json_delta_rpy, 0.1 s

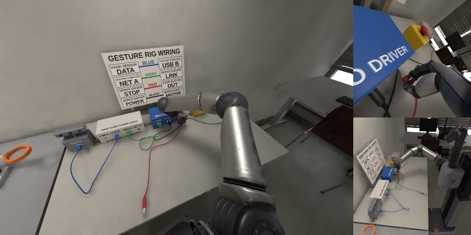R 534 -315 47, 0 0 -100, -6 -100 0, 9, tips 14 30 103, 19 53 105, 5 50 104, -8 36 47. Base. Camera 122 -44 558, 62 -37 -69, -51 -86 0

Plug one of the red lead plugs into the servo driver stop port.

{"arm": {"position": {"x": 0.7, "y": -0.5, "z": -0.7}, "grip": 0.00, "thumb": {"thumb_x": -1.3, "thumb_y": 0.0, "thumb_z": 0.7}}}
